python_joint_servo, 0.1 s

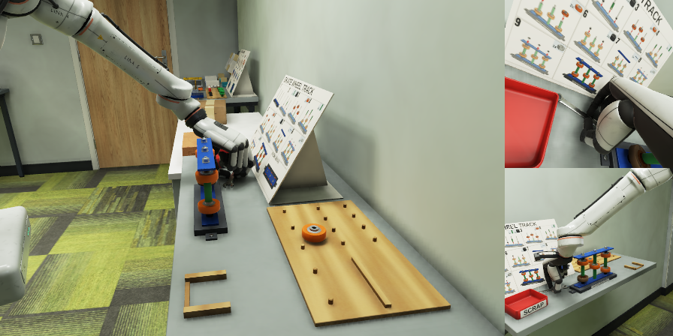R joints -18 29 101 -67 46 83, 707 98 798, 3 -4 -100, 80 -59 4, 0, tips 24 52 154, 26 80 157, 9 62 94, -14 57 84, -30 58 76. Torso joints 406. Base. Camera 313 -785 1192, 43 83 -35, 88 -47 -2
arm.servo_j([-0.315, 0.505, 1.761, -1.178, 0.804, 1.456])
arm.gripper.move(0.000)
arm.move_thumb(0.024, 0.052, 0.154)
arm.move_index(0.026, 0.080, 0.157)
arm.move_middle(0.009, 0.062, 0.094)
arm.move_ring(-0.014, 0.057, 0.084)
arm.move_little(-0.030, 0.058, 0.076)
torso.move(0.406)
base.move(0.000, 0.000, 0.000)

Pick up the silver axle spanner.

arm.servo_j([-0.316, 0.499, 1.760, -1.171, 0.811, 1.443])
arm.gripper.move(0.001)
arm.move_thumb(0.025, 0.054, 0.153)
arm.move_index(0.027, 0.077, 0.155)
arm.move_middle(0.009, 0.062, 0.093)
arm.move_ring(-0.014, 0.058, 0.083)
arm.move_little(-0.030, 0.058, 0.075)
